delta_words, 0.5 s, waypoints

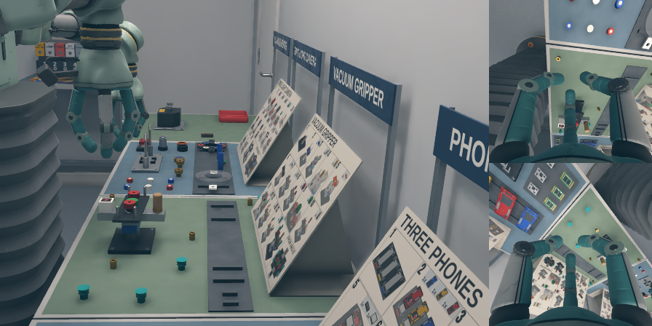R -209 222 821, 0 100 1, -29 -1 96, 29, tips 0 -23 146, 20 11 146, -19 12 147. L -294 341 1379, 0 100 0, 76 0 65, 28, tips 0 25 147, 17 -10 146, -17 -10 147. Base. Camera 523, 1 28 96, 100 -4 0

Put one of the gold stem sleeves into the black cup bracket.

R down 1 tipaway 0 open 1t500501500i499500500m501500500 L left 38 down 114 near 18 cw 26 close 28t500482493i481511489m519512489 B500500500
